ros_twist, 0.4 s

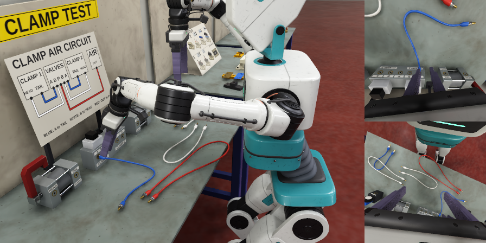R 370 -41 312, 0 0 -100, 0 100 0, 128. L 611 152 103, 39 -1 -92, 2 100 0, 30. Base. Camera 177 1015 677, 16 -87 -46, -99 -16 -4

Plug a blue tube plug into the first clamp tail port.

right_twist: {linear: {x: 0.000, y: 0.000, z: 0.000}, angular: {x: 0.00, y: 0.00, z: 0.00}}
right_gripper: {position: 0.128}
left_twist: {linear: {x: -0.092, y: 0.132, z: -0.014}, angular: {x: 0.03, y: -0.12, z: 1.33}}
left_gripper: {position: 0.030}
cmd_vel: {linear: {x: 0.000, y: 0.000}, angular: {z: 0.000}}
